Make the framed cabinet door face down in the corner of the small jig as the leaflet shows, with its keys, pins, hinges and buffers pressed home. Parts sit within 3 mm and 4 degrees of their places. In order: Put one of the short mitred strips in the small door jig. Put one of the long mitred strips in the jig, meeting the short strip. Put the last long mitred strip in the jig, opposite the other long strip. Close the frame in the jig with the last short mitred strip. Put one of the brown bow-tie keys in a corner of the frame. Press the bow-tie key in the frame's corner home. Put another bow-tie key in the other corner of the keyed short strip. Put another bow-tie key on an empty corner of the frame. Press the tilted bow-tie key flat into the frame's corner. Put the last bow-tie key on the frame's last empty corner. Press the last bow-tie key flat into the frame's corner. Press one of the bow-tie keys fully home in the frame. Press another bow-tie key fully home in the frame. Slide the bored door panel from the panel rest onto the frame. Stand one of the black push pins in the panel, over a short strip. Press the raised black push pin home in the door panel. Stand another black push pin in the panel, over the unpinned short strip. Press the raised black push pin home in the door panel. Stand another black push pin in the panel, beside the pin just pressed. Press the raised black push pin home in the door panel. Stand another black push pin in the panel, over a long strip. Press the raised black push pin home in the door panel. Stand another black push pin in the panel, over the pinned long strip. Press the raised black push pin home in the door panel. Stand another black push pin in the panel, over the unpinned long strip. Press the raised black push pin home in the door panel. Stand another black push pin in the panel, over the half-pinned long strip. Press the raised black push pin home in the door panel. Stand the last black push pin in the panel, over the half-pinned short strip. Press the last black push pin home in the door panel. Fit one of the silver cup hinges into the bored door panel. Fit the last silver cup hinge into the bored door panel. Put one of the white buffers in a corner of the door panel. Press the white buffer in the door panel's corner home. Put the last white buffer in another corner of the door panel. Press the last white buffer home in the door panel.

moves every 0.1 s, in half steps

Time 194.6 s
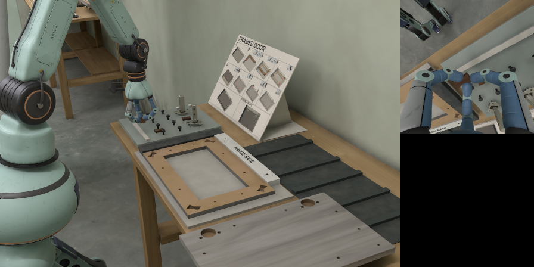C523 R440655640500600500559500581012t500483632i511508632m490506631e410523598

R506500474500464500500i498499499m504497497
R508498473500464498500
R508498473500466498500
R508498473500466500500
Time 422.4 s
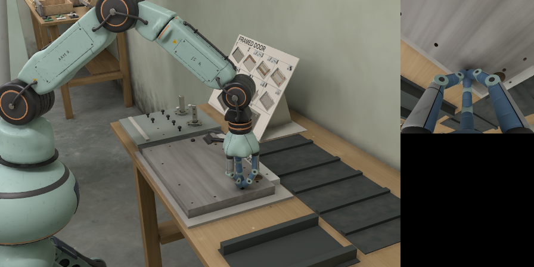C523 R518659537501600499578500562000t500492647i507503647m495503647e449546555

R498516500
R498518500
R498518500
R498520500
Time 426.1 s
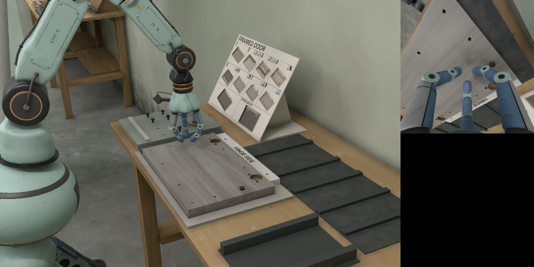C523 R479653602501600499578500562025t500480647i518510647m482510647e424526583

R468500560
R468500562
R468502562
R468502560
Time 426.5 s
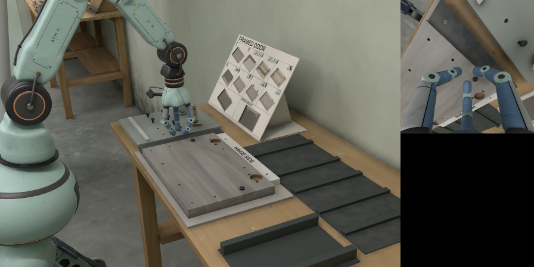C523 R472654616501600499578500562025t500480647i518510647m482510647e421526588

R468502560
R470502561
R471502563
R471500563
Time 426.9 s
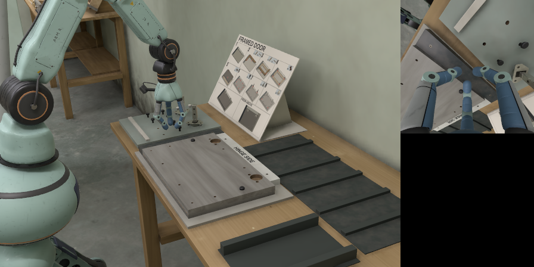C523 R465654629500600499578500562025t500480647i518510647m482510647e419526593

R472498561
R472498561
R468500562
R465500567
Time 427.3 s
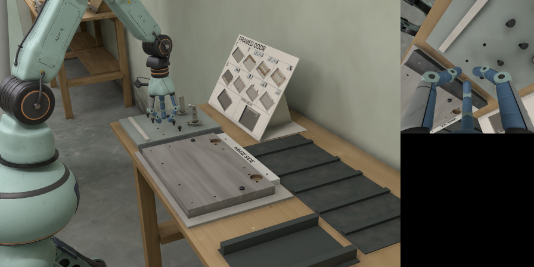C523 R459654641500600499578500562025t500480647i518510647m482510647e418527599

R463500573
R461502576
R461506576
R466508570
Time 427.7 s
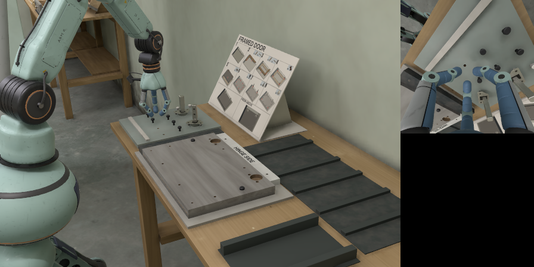C523 R451654658501600499578500562025t500480647i518510647m482510647e415530607

R472510561
R479510549
R486514533
R494518516
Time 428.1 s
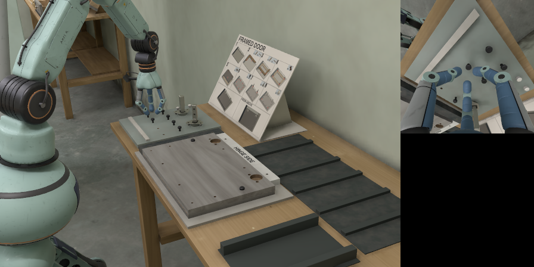C523 R445657669500600499578500562025t500480647i518510647m482510647e415534614

R499522504
R500524500
R500516500
R500506500
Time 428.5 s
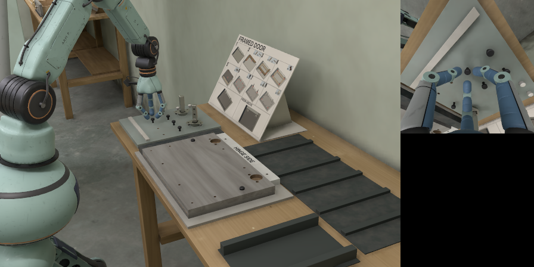C523 R445661669500600499578500562025t500480647i518510647m482510647e416536616

hold
hold
R500506500
R500514500
R500518500
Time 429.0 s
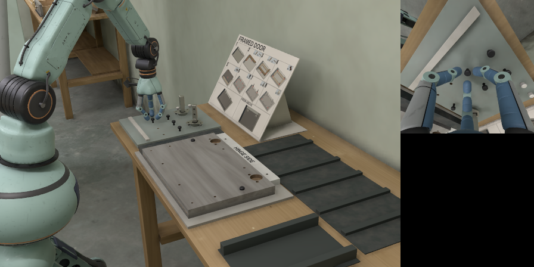C523 R445663669500600500578500562025t500480647i518510647m482510647e416537617

R500516500
hold
R500502500
hold
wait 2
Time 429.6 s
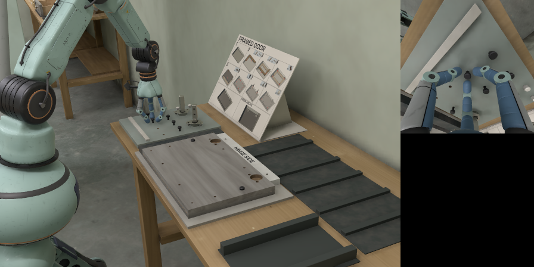C523 R445665669500600500578500562025t500480647i518510647m482510647e417538617

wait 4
Rt500506500i496498500m504498500
hold
Rt500506500i496498500m504497500
Rt500506500i496497500m504497500
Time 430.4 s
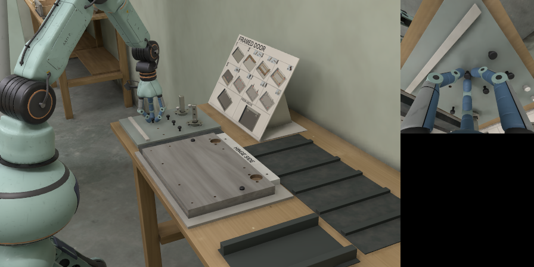C523 R445665669500600500578500562015t500486647i514508647m486508647e417538617

Rt500506500i496497500m504497500
Rt500506500i495497500m505498500
Rt500503498i497499498m503499498
Rt500505497i493496496m507496496
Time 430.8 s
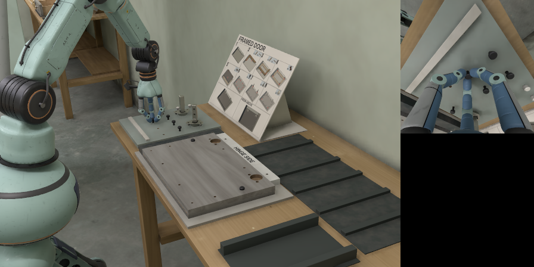C523 R445665669500600500578500562011t500489647i513507647m488507647e417538617

Rt500508495i489494493m510494493
Ri490494494m510494494
hold
hold
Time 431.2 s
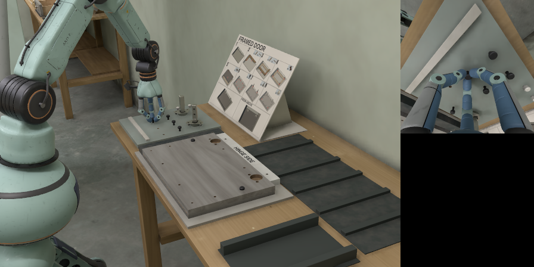C523 R445665669500600499578500562009t500490647i512507646m489506646e417538617

Ri490495495
hold
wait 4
R500494500
R500486500
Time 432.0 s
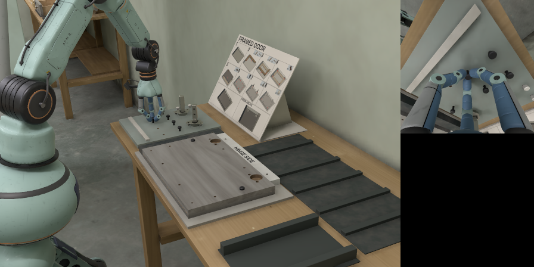C523 R445664669500600500578500562009t500490647i512507646m489506646e417538617

R500484500
R500486500
R500490500
hold
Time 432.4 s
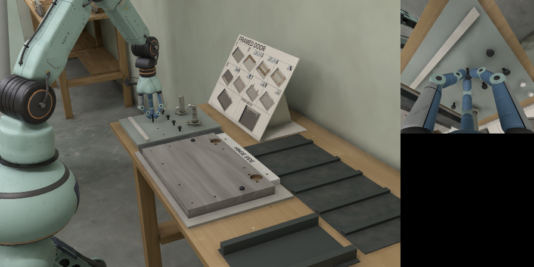C523 R445661669500600500578500562009t500490647i512507646m489506646e416536616

hold
hold
R500482500
R502466500
R503464495
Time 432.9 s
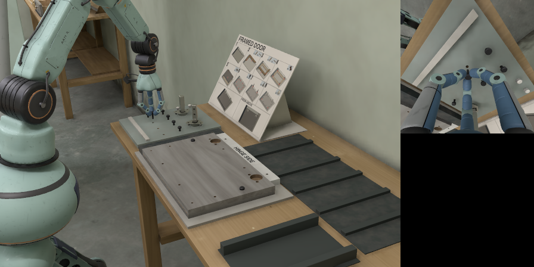C523 R445657669500600500578500562009t500490647i512507646m489506646e415535614

R503472489
R510478473
R516486457
R522490441
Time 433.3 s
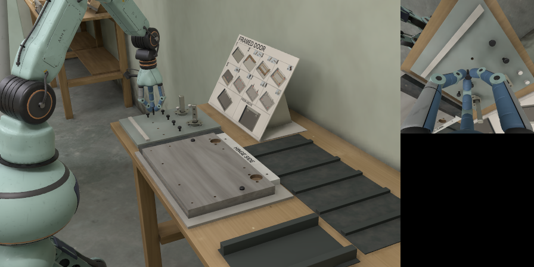C523 R448652663500600500578500563009t500490647i512507646m489506646e414531609

R529492429
R532494422
R533496419
R532498422
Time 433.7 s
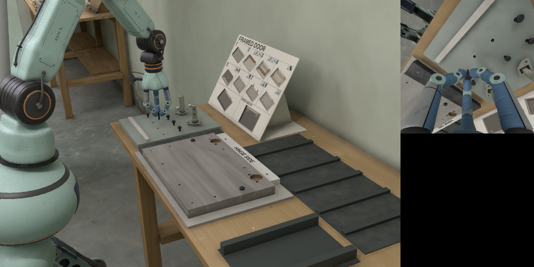C523 R454651647500600500578500563009t500490647i512507646m489506646e415527600

R529498427
R527498433
R525502436
R526500440
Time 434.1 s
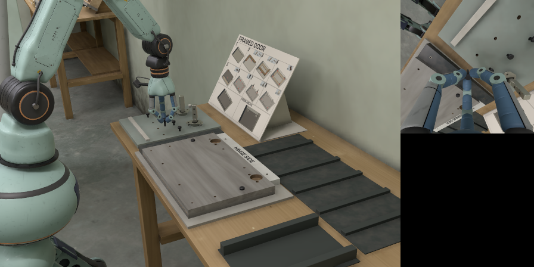C523 R460651632500600500578500563009t500490647i512507646m489506646e416524593

R526500438
R526500438
R525500436
R525500436
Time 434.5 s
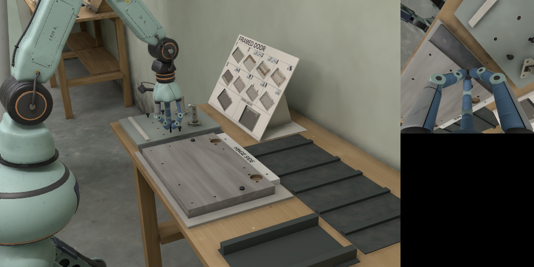C523 R466651618500600500578500563009t500490647i512507646m489506646e417523588

R523500436
R524500438
R526498438
R526500440
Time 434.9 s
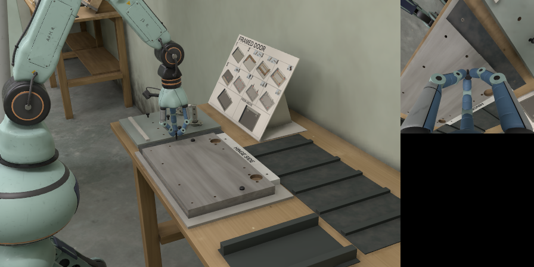C523 R472651604500600500578500563009t500490647i512507646m489506646e418523583

R524502440
R524502438
R523500436
R523500436
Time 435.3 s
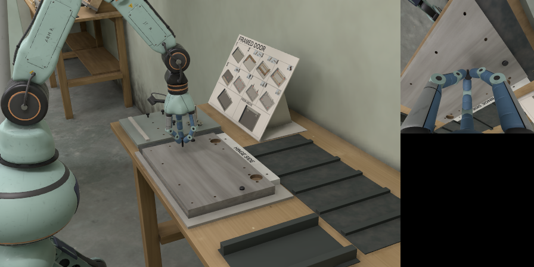C523 R476651592500600500578500563009t500490647i512507646m489506646e421523578

R523500436
R525502436
R525502434
R523500434i489496494m509495495
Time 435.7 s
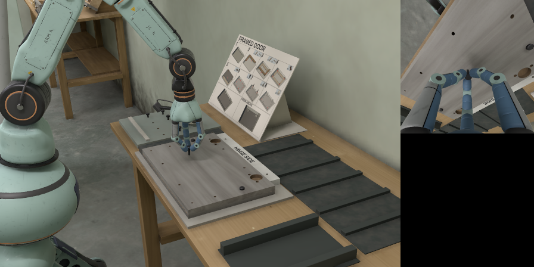C523 R482651576500600500578500563009t500490647i512507646m489506646e424524574

R523500434
R523500436
R524502438
R522502439
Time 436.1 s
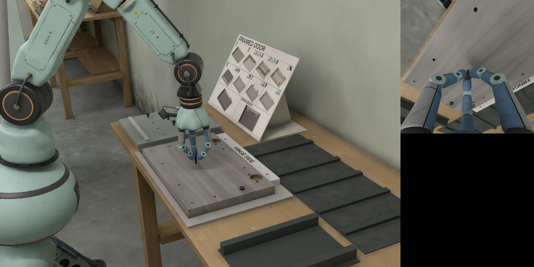C523 R487651562500600500578500562009t500490646i511507646m488506646e427526569

R523500436
R524500432
R527498427
R526500421i491495495
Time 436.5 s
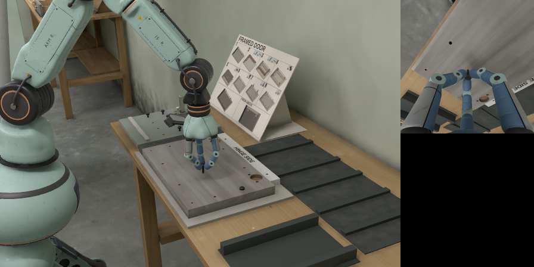C523 R493651548500600500578500563009t500490646i511507646m488506646e431529562

R525504419
R523504426
R521504437
R514504457
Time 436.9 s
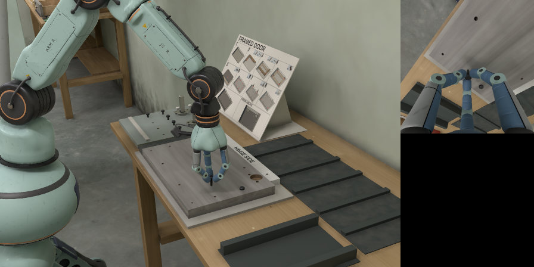C523 R497652533500600500578500563009t500490646i511507646m488506646e436533555

R509508477
R504514491
R500520498
R498516500
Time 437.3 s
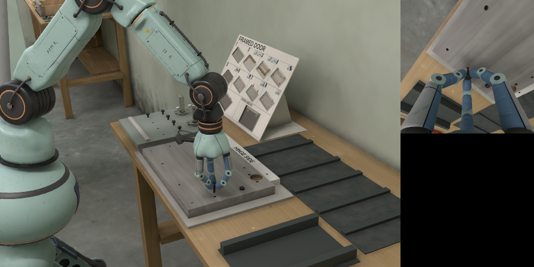C523 R499655528500600500578500563009t500490646i511507646m488506646e438535553

hold
hold
hold
hold
Ri491494495m510496495
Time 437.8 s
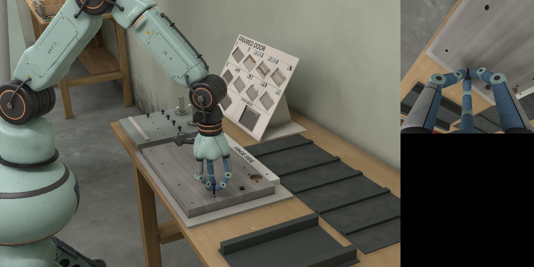C523 R499656528500600500578500562009t500490646i511507646m488506646e438535553

hold
hold
hold
R502502500
R504502499
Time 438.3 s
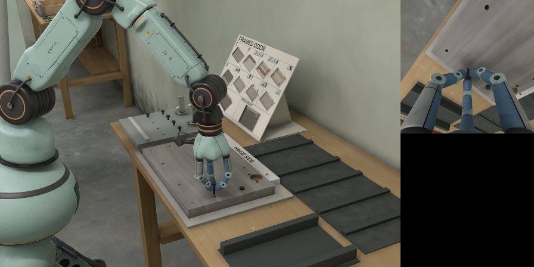C523 R499656528500600500578500562009t500490646i512507646m488507646e438535553

R506504499
hold
R501502498i490496495
hold
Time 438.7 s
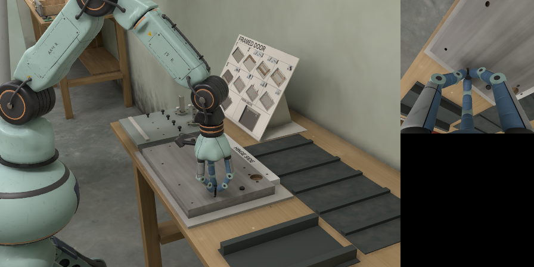C523 R500656528500600500578500563009t500490646i512507646m488507646e439536553

hold
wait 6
R500500502
hold
R499502502
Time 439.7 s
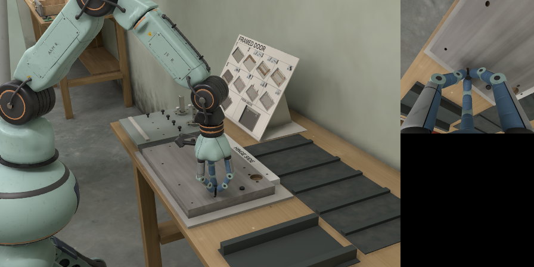C523 R500657528500600500578500562009t500490646i512507646m488507646e439536553

hold
R498500500
hold
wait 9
R500502500
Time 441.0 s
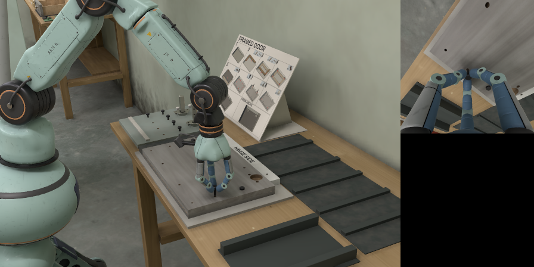C523 R499657528500600500578500562009t500490646i512507646m488507646e439536553

R500504500
R500506500
R500506500
R500504500
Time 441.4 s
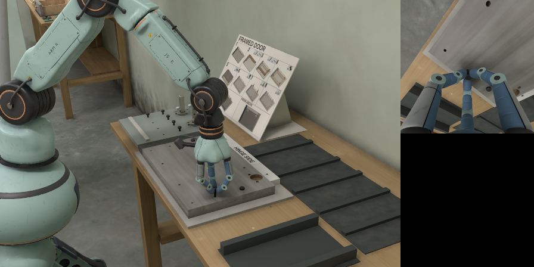C523 R499658528500600499578500562009t500490646i512507646m488507646e439537553

R500504498
R500504498
R500504500
R500504500
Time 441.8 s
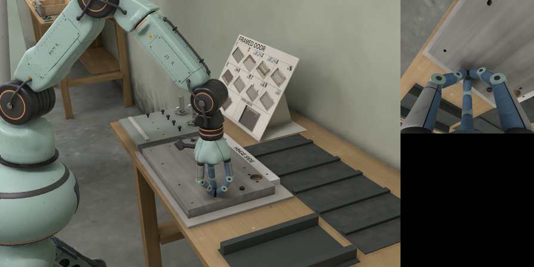C523 R499659528500600500578500562009t500490646i512507646m488507646e440537553

R500504500
R500504500
hold
R500504500
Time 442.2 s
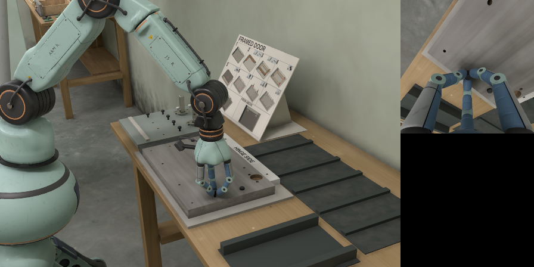C523 R499659528500600500578500562009t500490646i512507646m488507646e440537552

R500500500
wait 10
Rt500505498i492496497m509496496
Rt500502499i497499499m503498499
Rt500499500i501500500m499500500
Rt500497500i502501500m497501500
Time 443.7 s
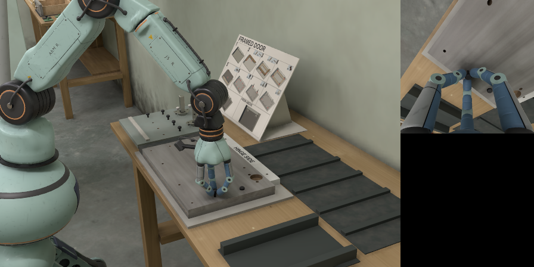C523 R499659528500600500578500562011t500489647i513508647m488507647e440537552

Rt500495500i504502500m496503500
Rt500492500i505503500m495503500
Rt500494500i503502500m498502500
Ri501500500
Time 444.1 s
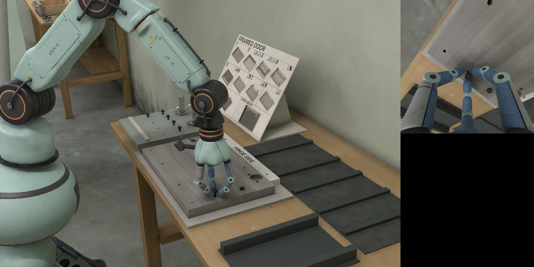C523 R499659528500600500578500562022t500482647i517510647m483510647e440537552

hold
R500498500
R500496500
R500492500
R500490500
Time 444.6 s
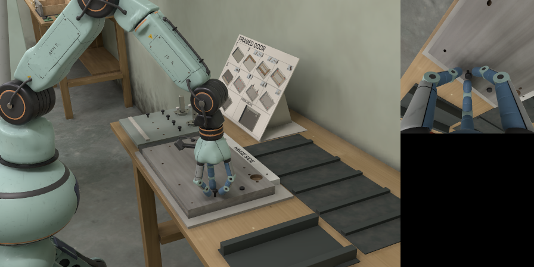C523 R499658528500600500578500562023t500481647i517509647m483510647e440537553

R500488500
R500488500
R500490500
R502492501
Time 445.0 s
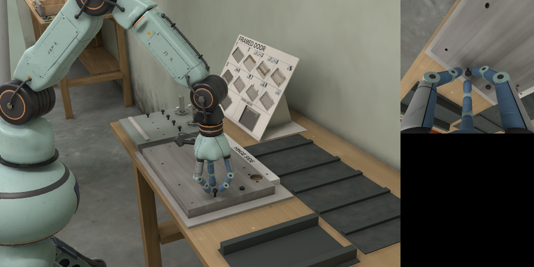C523 R499656528500600500578500562023t500481647i517509647m483510647e438536553

R502494501
R500496502
hold
hold
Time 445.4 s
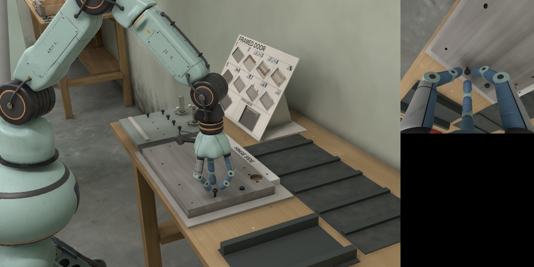C523 R499655529500600499578500562023t500481647i517509647m483510647e438535553

hold
Rt500505500i496498500m504497500
hold
Rt500505500i495498500m504497500
Rt500505500i495498500m505497500
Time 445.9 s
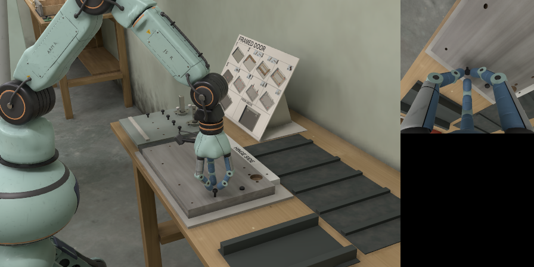C523 R499655529500600500578500562013t500486647i513507647m487507647e438535553

Rt500505500i495497500m505497500
Rt500505500i495497500m505497500
Rt500505500i495497500m505497500
Rt500505500i495497500m505497500
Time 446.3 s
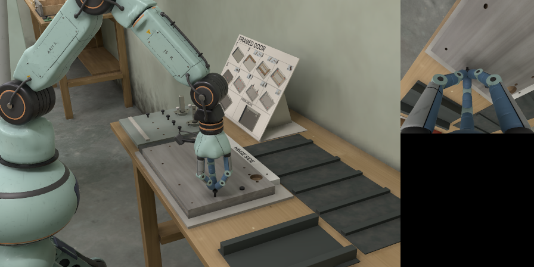C523 R499655529500600500578500562001t500492647i507505647m492504647e438535553

Rt500502499i497498498m503498498
Rt500506497i492495495m508495495
R500500498t500510495i488493493m512493493
Rm512493493
hold
Ri489493493
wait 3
R500502500
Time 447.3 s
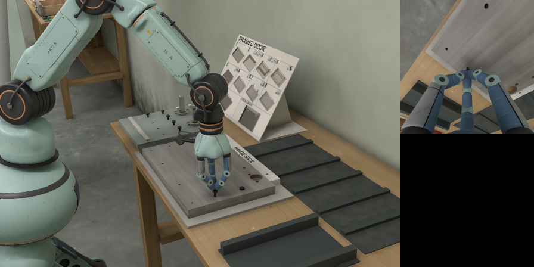C523 R499655528500600500578500562000t500493647i506504647m494504647e438535553

R500506500
R500508500
R500508500
R500510500
